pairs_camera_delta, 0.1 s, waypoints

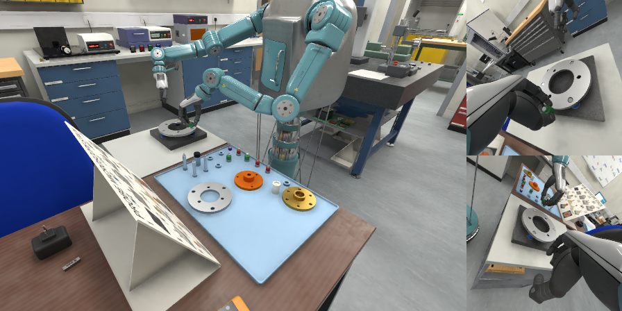R -340 -268 1180, -3 84 54, 20 53 -82, 30, tips 16 16 107, 16 78 107, 6 44 74. L -175 -134 979, -2 85 53, 99 9 -9, 11, tips 16 -32 124, 24 -59 126, 6 -58 125. Base. Camera 514, 3 -85 -53

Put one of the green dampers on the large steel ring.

R: position x=+0 y=+0 z=+0 grip=+1 thumb thumb_x=-1 thumb_y=-1 thumb_z=+0 index index_x=-1 index_y=+0 index_z=+0 middle middle_x=+0 middle_y=+0 middle_z=-1 | L: position x=-48 y=-18 z=+26 rotation rx=-0.2 ry=-0.3 rz=+0.5 grip=-11 thumb thumb_x=+2 thumb_y=-16 thumb_z=-5 index index_x=-2 index_y=+10 index_z=-3 middle middle_x=+0 middle_y=+7 middle_z=-3 | base forward=-1 left=+0 turn_left=+0.0
